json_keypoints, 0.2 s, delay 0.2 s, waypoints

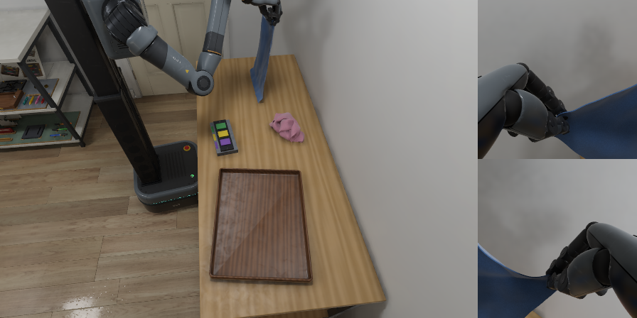R 600 -129 406, 30 -5 -95, 95 -7 31, 0, tips 17 42 124, 24 53 126, 6 49 125, -14 43 56. L 631 75 406, 31 -4 -95, -92 22 -31, 0, tips 17 -37 125, 24 -52 125, 6 -51 126, -14 -43 56. Base. Camera 209 -1118 953, 14 57 -81, 97 -25 -1
{"right": {"points": [563.1, -123.7, 520.6, 590.0, -128.6, 403.3, 609.0, -129.9, 409.4], "thumb": [17.3, 41.7, 124.1], "index": [23.9, 52.6, 125.6], "middle": [5.6, 48.7, 125.3], "ring": [-13.6, 42.8, 56.2]}, "left": {"points": [594.0, 79.9, 519.9, 621.7, 77.1, 402.8, 640.2, 72.6, 409.0], "thumb": [17.1, -37.0, 125.0], "index": [23.9, -51.9, 125.1], "middle": [5.6, -50.8, 126.2], "ring": [-13.5, -42.7, 56.5]}, "base": [0.0, 0.0, 0.000]}

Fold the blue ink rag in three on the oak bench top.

{"right": {"points": [579.6, -125.6, 530.8, 610.8, -131.1, 414.6, 629.8, -132.5, 421.6], "thumb": [21.8, 74.9, 107.8], "index": [21.9, 33.8, 117.3], "middle": [5.6, 32.8, 115.0], "ring": [-13.4, 42.3, 56.6]}, "left": {"points": [610.1, 77.6, 529.6, 642.4, 73.5, 413.7, 660.7, 69.1, 420.7], "thumb": [21.9, -73.9, 107.2], "index": [22.9, -34.7, 117.1], "middle": [5.6, -32.3, 114.6], "ring": [-13.4, -42.7, 56.4]}}
